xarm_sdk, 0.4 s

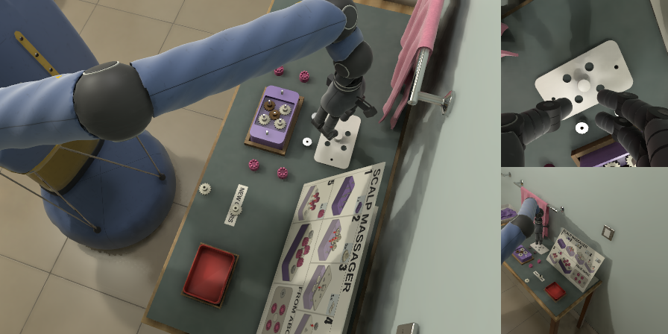R 828 300 96, 1 0 -100, -35 -94 0, 28, tips 0 -26 176, 15 25 178, -15 24 178. Camera 943 -238 1114, -23 30 -93, 87 48 -5
arm.set_servo_cartesian([828.5, 300.2, 96.3, -179.9, -0.5, -20.6])
arm.set_gripper_position(159)
arm.move_thumb(0.0, -26.5, 176.3)
arm.move_index(15.2, 24.5, 177.8)
arm.move_middle(-15.2, 24.5, 177.8)

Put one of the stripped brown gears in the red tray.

arm.set_servo_cartesian([775.8, 289.2, 118.3, -180.1, -0.2, -21.1])
arm.move_thumb(0.0, -26.5, 176.2)
arm.move_index(15.2, 24.7, 177.7)
arm.move_middle(-15.2, 24.1, 177.9)
